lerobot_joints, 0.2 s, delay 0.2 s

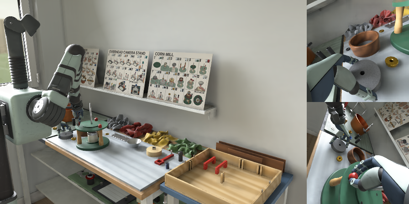R joints 143 -12 47 119 12 10 -14, 378 111 161, 0 0 -100, 64 77 0, 11, tips 12 27 104, 20 50 105, 5 51 105, -8 37 47. L joints 128 100 23 126 21 20 -62, 396 310 31, 10 -44 -89, -98 -21 0, 81, tips 13 11 103, 20 -88 105, 6 -89 105, -8 -34 55. Torso joints 788. Base. Camera -375 -1211 657, 70 66 -25, 68 -73 -1
{"right_j1.pos": 143.3, "right_j2.pos": -11.6, "right_j3.pos": 46.6, "right_j4.pos": 118.8, "right_j5.pos": 11.9, "right_j6.pos": 10.2, "right_j7.pos": -13.8, "right_grip.pos": 14, "right_thumb_x.pos": 11.8, "right_thumb_y.pos": 26.7, "right_thumb_z.pos": 103.9, "right_index_x.pos": 19.7, "right_index_y.pos": 49.8, "right_index_z.pos": 104.8, "right_middle_x.pos": 4.7, "right_middle_y.pos": 50.7, "right_middle_z.pos": 104.8, "right_ring_x.pos": -8.4, "right_ring_y.pos": 36.6, "right_ring_z.pos": 47.1, "left_j1.pos": 127.7, "left_j2.pos": 100.4, "left_j3.pos": 23.3, "left_j4.pos": 125.8, "left_j5.pos": 20.9, "left_j6.pos": 19.9, "left_j7.pos": -61.8, "left_grip.pos": 100, "left_thumb_x.pos": 13.2, "left_thumb_y.pos": 11.1, "left_thumb_z.pos": 102.8, "left_index_x.pos": 19.7, "left_index_y.pos": -88.1, "left_index_z.pos": 104.6, "left_middle_x.pos": 5.7, "left_middle_y.pos": -89.2, "left_middle_z.pos": 105.3, "left_ring_x.pos": -8.4, "left_ring_y.pos": -33.8, "left_ring_z.pos": 55.1, "t1.pos": 787.6, "forward.pos": 0.0, "left.pos": 0.0, "turn_left.pos": 0.0}

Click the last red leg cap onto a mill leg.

{"right_j1.pos": 142.8, "right_j2.pos": -11.9, "right_j3.pos": 46.4, "right_j4.pos": 118.9, "right_j5.pos": 11.8, "right_j6.pos": 10.8, "right_j7.pos": -13.9, "right_grip.pos": 0, "right_thumb_x.pos": 12.9, "right_thumb_y.pos": 41.5, "right_thumb_z.pos": 99.0, "right_index_x.pos": 18.3, "right_index_y.pos": 43.0, "right_index_z.pos": 102.6, "right_middle_x.pos": 4.6, "right_middle_y.pos": 42.8, "right_middle_z.pos": 101.1, "right_ring_x.pos": -8.4, "right_ring_y.pos": 36.6, "right_ring_z.pos": 47.1, "left_j1.pos": 127.6, "left_j2.pos": 100.5, "left_j3.pos": 23.3, "left_j4.pos": 125.9, "left_j5.pos": 21.0, "left_j6.pos": 19.9, "left_j7.pos": -61.8, "left_grip.pos": 100, "left_thumb_x.pos": 12.5, "left_thumb_y.pos": 10.0, "left_thumb_z.pos": 103.1, "left_index_x.pos": 19.5, "left_index_y.pos": -88.6, "left_index_z.pos": 104.1, "left_middle_x.pos": 5.6, "left_middle_y.pos": -89.4, "left_middle_z.pos": 105.2, "left_ring_x.pos": -8.4, "left_ring_y.pos": -33.8, "left_ring_z.pos": 55.0, "t1.pos": 787.5, "forward.pos": 0.0, "left.pos": 0.0, "turn_left.pos": 0.0}
